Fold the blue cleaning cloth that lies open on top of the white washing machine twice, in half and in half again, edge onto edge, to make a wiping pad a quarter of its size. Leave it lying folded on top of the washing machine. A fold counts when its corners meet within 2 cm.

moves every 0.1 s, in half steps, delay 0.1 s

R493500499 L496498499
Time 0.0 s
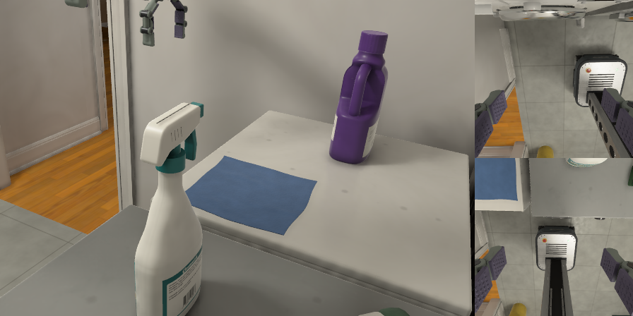C526 R461514391500600500457500410106e382477392 L462545490500600500457500410106e398463536

L494498500
L495500503
L493502507
L492506515499502499500
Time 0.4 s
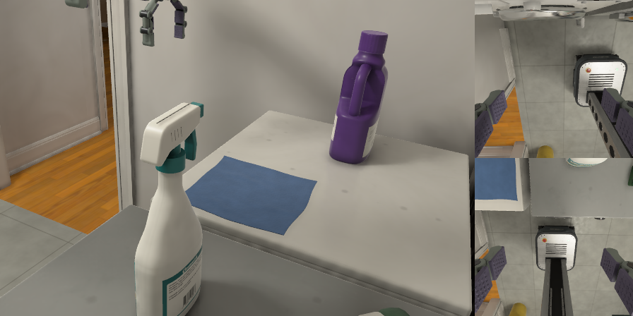C526 R461514391500600500457500410106e382478392 L462545490500600500457500410106e398464536

L490512520497504497500
L489518522497504497500
L488522519497504495500
L490526515497504495500
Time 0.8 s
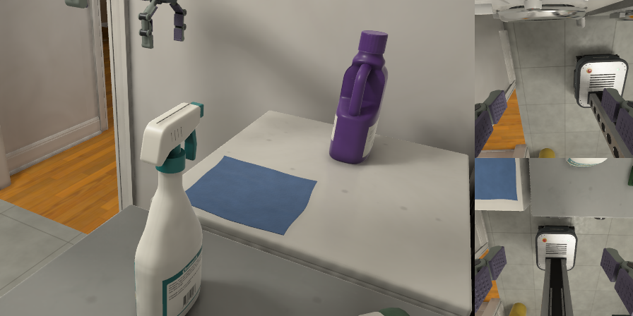C526 R461514391500600500457500410106e382478392 L461548494501600498455499411106e397475546

L493528505497506492500
L498530496495506488500
L503528484495504485500e506638527
L508524473493502481500e511646512
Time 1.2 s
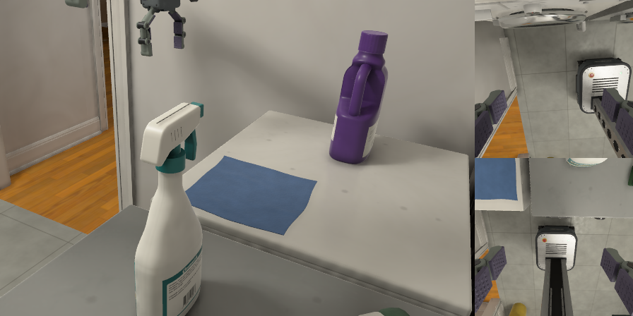C526 R461514391500600500457500410106e382478392 L461553494506600495453499412106e397490552

Re500500500 L511518464493500481500e512636495
L514510454492498479500e516642482
L514502448490496478500e519634466
Re500504500 L515496447490494478500e520624456
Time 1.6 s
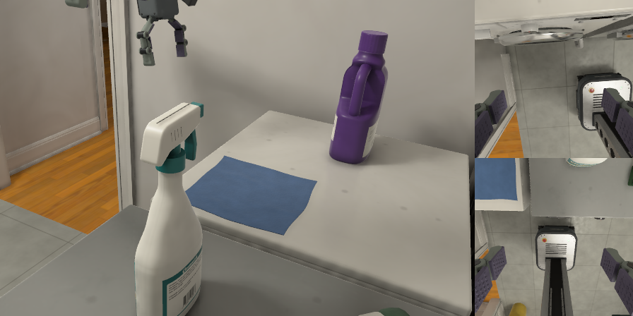C526 R461514391500600500457500410106e382477392 L464556487519598490453500412106e400519551

L513490447492494479500
L511486451492494482500
L508484458492494485500
L504486469494494489500
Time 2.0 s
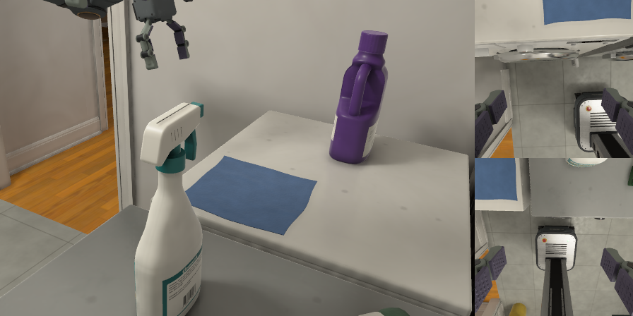C526 R461514391500600500457500410106e382478392 L466554479529595486456500410106e403535544

L500490482
L498494490
L497496497499500499500
hold
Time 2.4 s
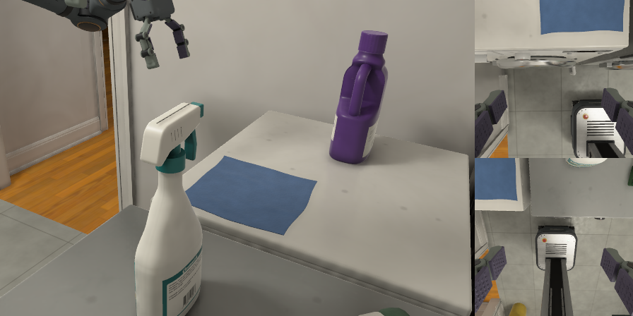C526 R461514391500600500457500410106e382478392 L467553476532594485458500409106e404539541

hold
hold
hold
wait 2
L493496502
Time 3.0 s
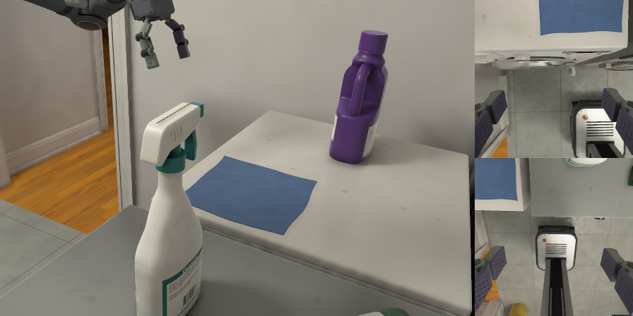C526 R461514391500600500457500410106e382478392 L467553476532593484457499410106e404538541

hold
hold
hold
L496498499
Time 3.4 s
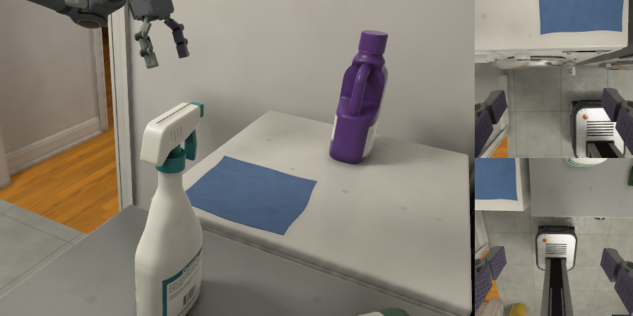C526 R461514391500600500457500410106e382478392 L467553476532593484457499410106e404537542

hold
hold
L502508480500500494480
L509522457497500489460
L518540425495500482460
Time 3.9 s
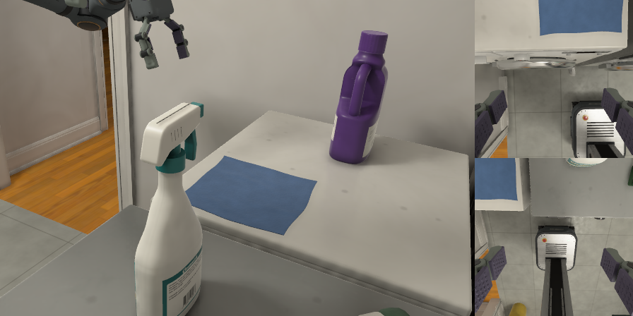C526 R461514391500600500457500410106e382478392 L467554474534593484457500410103e405543538

L526552405494498476460
L529558389493498472460
L529560386494498473460
L525558391498498485460
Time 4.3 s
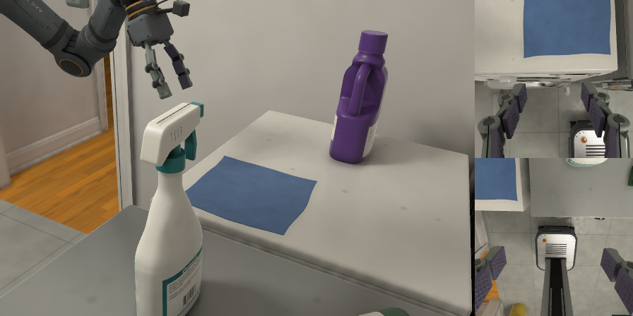C526 R461514391500600500457500410106e382478392 L472562460545587480457501410059e402562518

L521556401504498501473
L519552407510498519500
L518550411515498532500
L516548413516498539500
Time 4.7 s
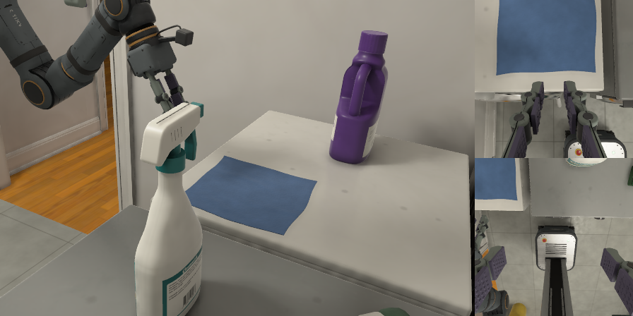C526 R461514391500600500457500410106e382478392 L477573442541590483459502409024e396572480

L515546414517500542500
L514544418515500540500
L514540424515500537500
L509532439512500529500
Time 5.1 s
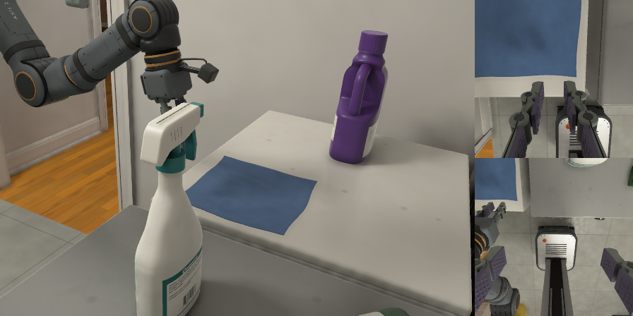C526 R461514391500600500457500410106e382478392 L480581428518598492459500409024e404562464

L506522454510500522500
L501512474
hold
hold
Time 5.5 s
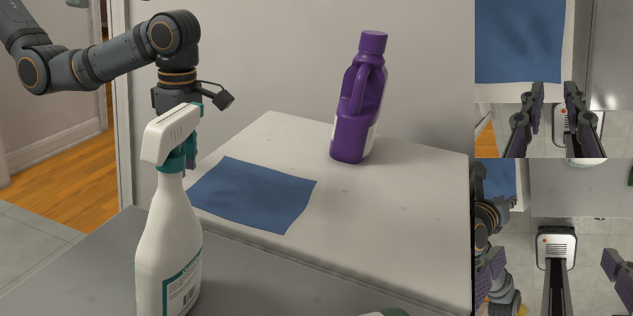C526 R461514391500600500457500410106e382478392 L481585422508600497458501409024e408556459

hold
hold
hold
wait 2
L500498500
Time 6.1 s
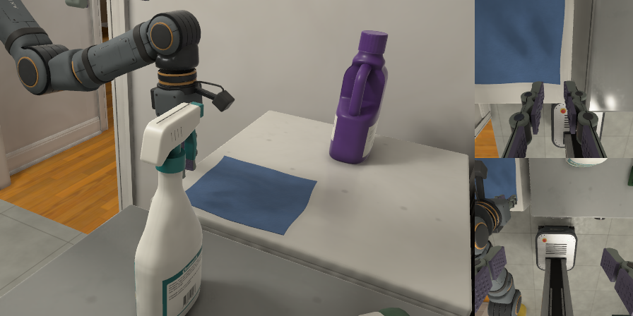C526 R461514391500600500457500410106e382478392 L481585422508600497458500409024e408556459

hold
hold
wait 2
L501514499
L507534495
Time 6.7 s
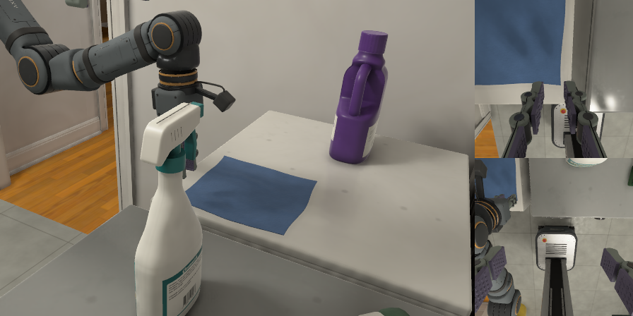C526 R461514391500600500457500410106e382478392 L481585422508600497458500409024e408556459

L511554494
L511560494
L510552495
L504542498
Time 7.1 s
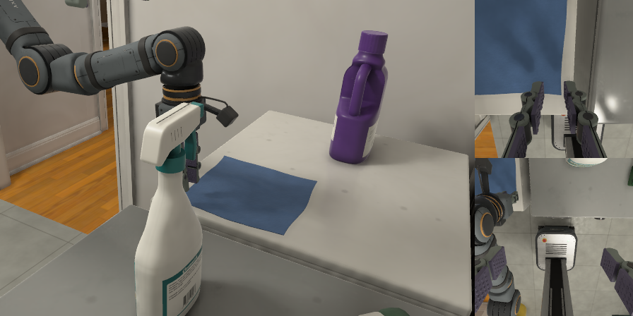C526 R461514391500600500457500410106e382478392 L483593421508600497458500409024e408556460

L501532499
L497528500
L497518500
hold
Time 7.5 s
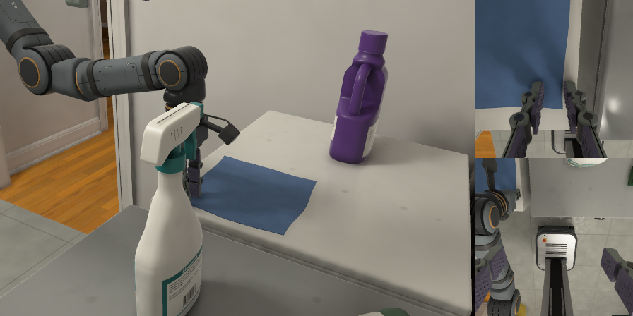C526 R461514391500600500457500410106e382478392 L484599421508600497458500409024e408556460

L496512499499500501500
hold
hold
hold
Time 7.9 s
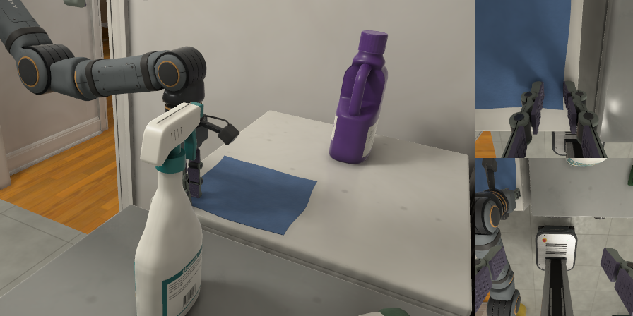C526 R461514391500600500457500410106e382478392 L484599421509600497459501409024e408556460

L497508503499500501490
L500504506499500501490
L500504508499500501490
L501504511499500501490
R494498500 L501504511499500501493
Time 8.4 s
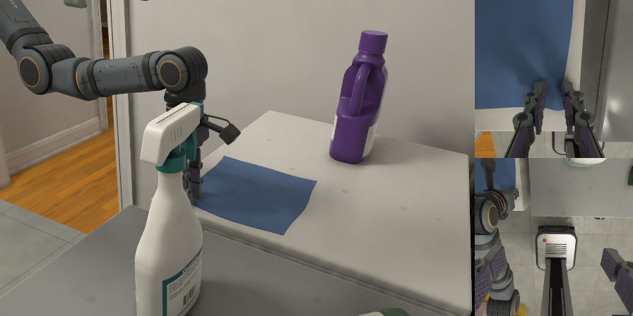C526 R461514391500600500457500410106e382478392 L485599421508600497459501409014e409556461

L501504511499500501493
hold
L499502504500500500500
hold
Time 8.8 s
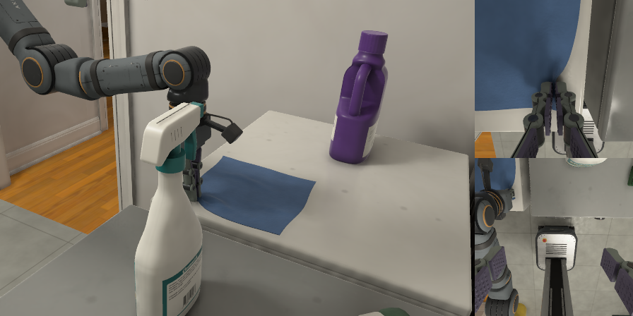C526 R461514391500600500457500410106e382478392 L485599423508600496459500409003e409556462

hold
hold
L499488507499500501500
L502472513495500503500
L507454522489500503495
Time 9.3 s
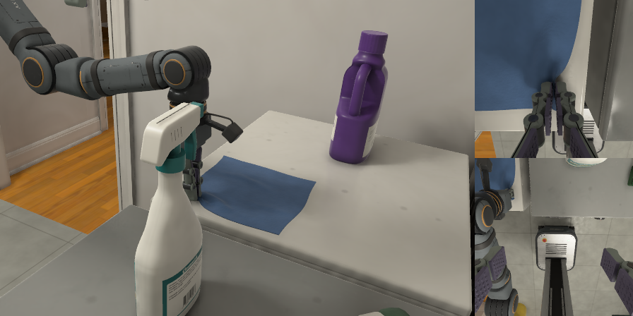C526 R461514391500600500457500410106e382478392 L485598423507600496459499409003e409556462

L510440531483500507500
L514432545479500508500
L522428557477500511500
L527432572
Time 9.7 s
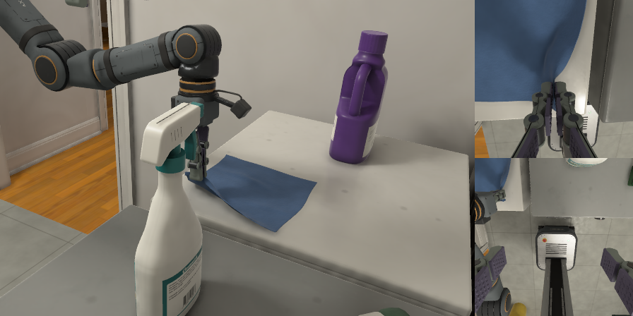C526 R461514391500600500457500410106e382478392 L488588430503599485459488410002e414555470

L533438583
L538458593500500500500
L540476597508500497500
L538504596514500494500
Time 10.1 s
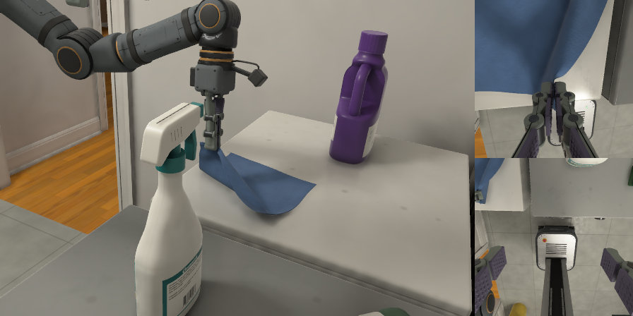C526 R461514391500600500457500410106e382478392 L495580445501598482459484410002e420550480

L535524590519500490500
L528538576518500492500
L520542558515500492500
L512530535510500495500
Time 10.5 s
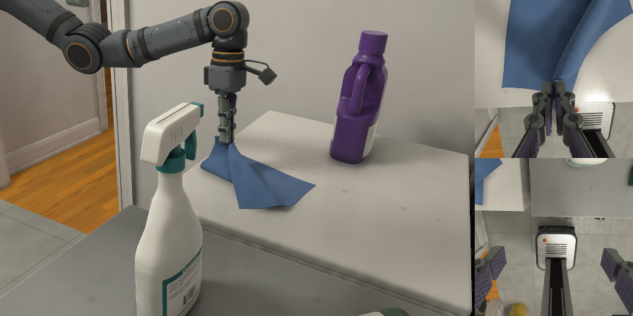C526 R461514391500600500457500410106e382478392 L500585458505599491459494409002e421550485

L504516517
hold
hold
hold
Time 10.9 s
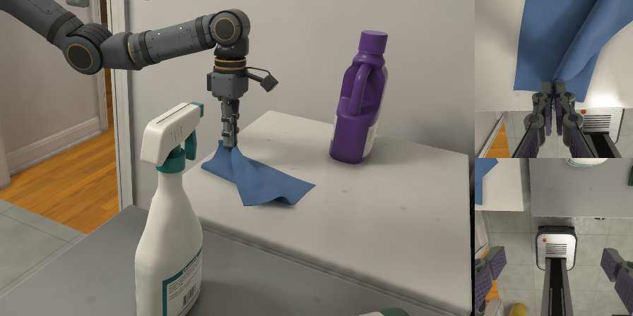C526 R461514391500600500457500410106e382478392 L501587461506600494459497409002e421550485

hold
hold
hold
L494496497
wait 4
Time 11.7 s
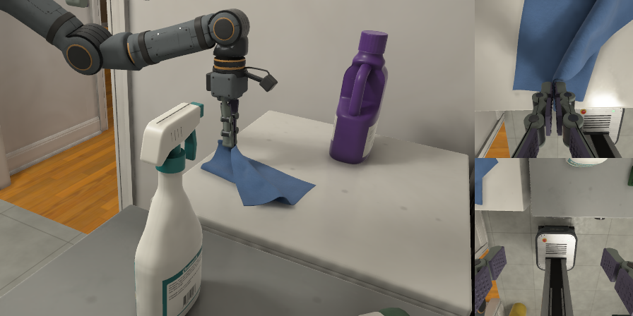C526 R461514391500600500457500410106e382478392 L501587460507600494459497409002e421551485

L502482510501510499500
L507470522501518499500
L515482537503526497500
L520510544504530498500
L519540541504528498500
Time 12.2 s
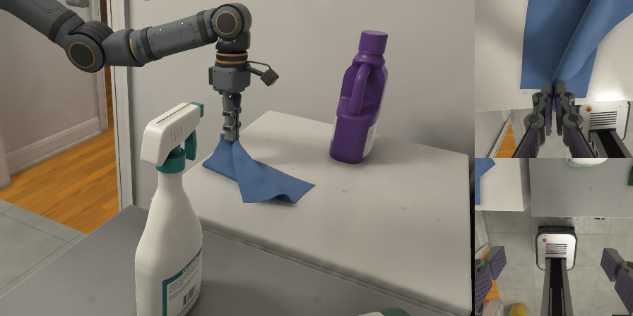C526 R461514391500600500457500410106e382478392 L503585464507600494450498414002e422548487

L516552533503524497500
L507554519
L502544510501508499500
L497528503
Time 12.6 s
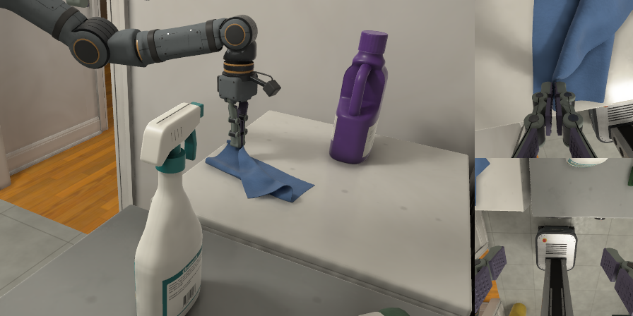C526 R461514391500600500457500410106e382478392 L506592469506600494439499420002e423548489

hold
hold
hold
hold
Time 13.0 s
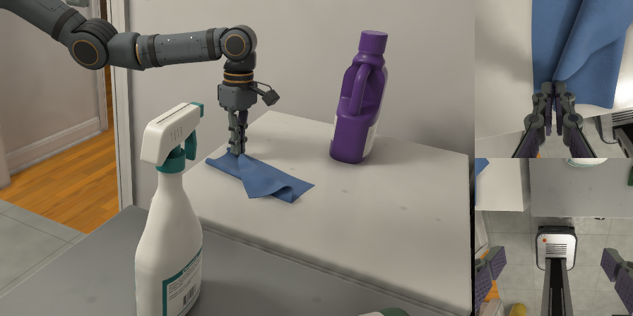C526 R461514391500600500457500410106e382478392 L506596470506600495438500421002e422548489

L500496506499500499514
L506496511
L505496515
L502496513
L504500517
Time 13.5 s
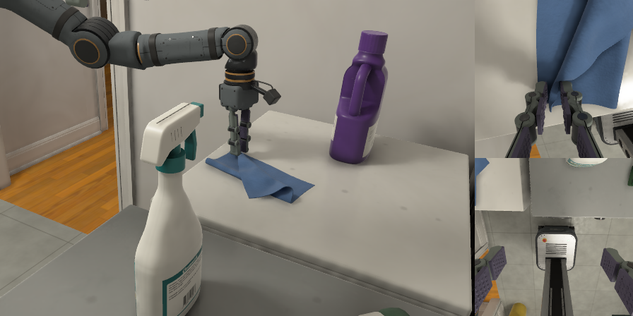C526 R461514391500600500457500410106e382478392 L507596471507600494438499421016e423547490

L505502521
L507504519
L503506511
L502508504
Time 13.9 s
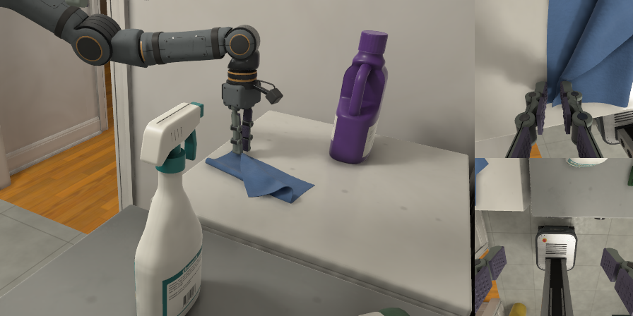C526 R461514391500600500457500410106e382478392 L509597474507600494438499421016e424546491

L497510500
hold
hold
L494492500
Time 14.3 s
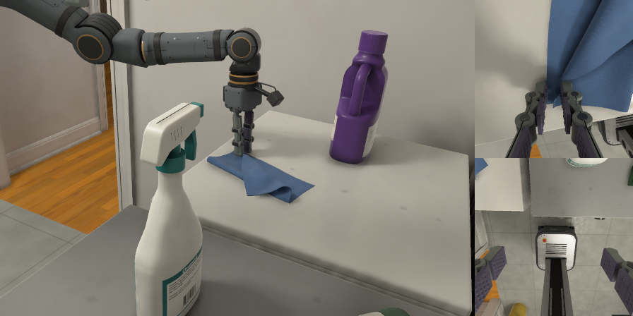C526 R461514391500600500457500410106e382478392 L509598475507600494438500421016e424546490

L497478500
L497458500
L497442497500502500504
L498446482496508496500
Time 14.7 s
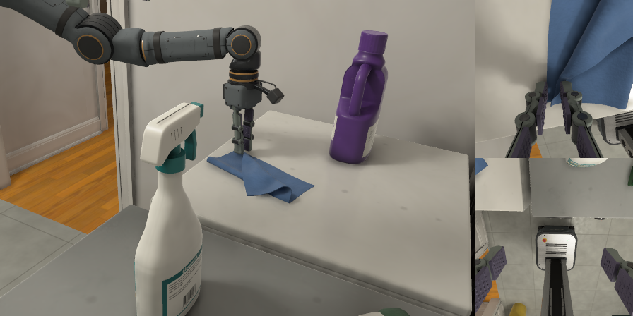C526 R462514391500600500457500410106e382478392 L509595475507600494438500421016e424545491

L498462463488518492508
L500478446482526487500
L503486436476532484500
L505486432475534483500
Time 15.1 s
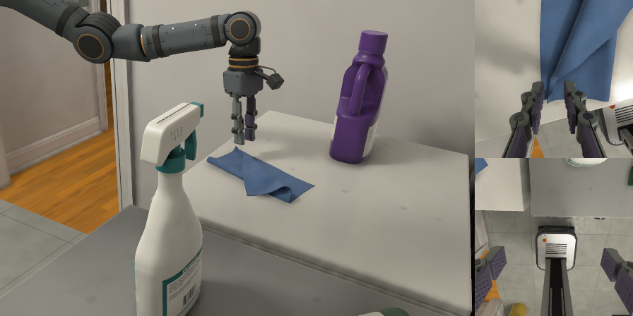C526 R461514391500600500457500410106e382478392 L509589469511599487431498428024e424547491

L504484429473534482500
L503482430473536482500
L503482430475536483500
L503482430475536483500
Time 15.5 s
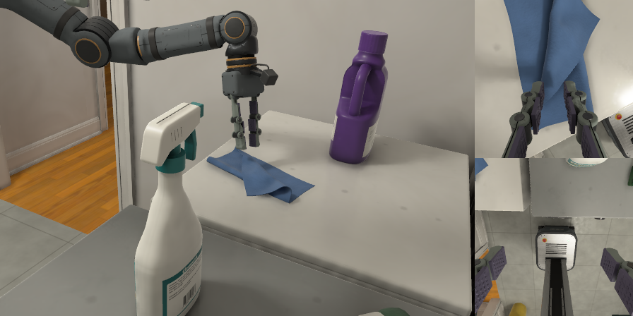C526 R461514391500600500457500410106e382478392 L511587457516594470417496444024e423548490

L503482430475534483500
L502484432475532483500
L502484438476530484500
L500486449479526487500
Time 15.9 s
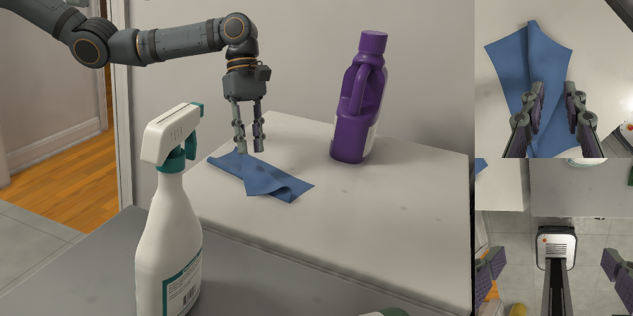C526 R461514391500600500457500410106e382478392 L512584446517587454408498462024e423548489

L499488462485520490500
L499492477
hold
hold
